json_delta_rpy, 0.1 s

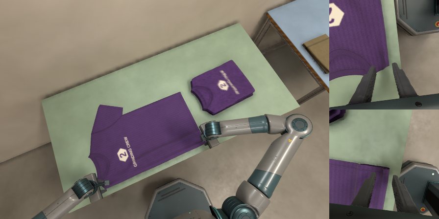R 417 -315 71, 0 0 -100, -100 -1 0, 40. L 412 317 71, 0 0 -100, -100 -1 0, 40. Base. Camera 298 -48 1234, 32 -10 -94, -40 -92 -3

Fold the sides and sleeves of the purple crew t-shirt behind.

{"right": {"position": {"x": 10.5, "y": 0.2, "z": 5.4}, "grip": 0.34}, "left": {"position": {"x": 10.4, "y": -0.3, "z": 5.5}, "rotation": {"roll": 0.1, "pitch": -0.2, "yaw": 0.0}, "grip": 0.34}}
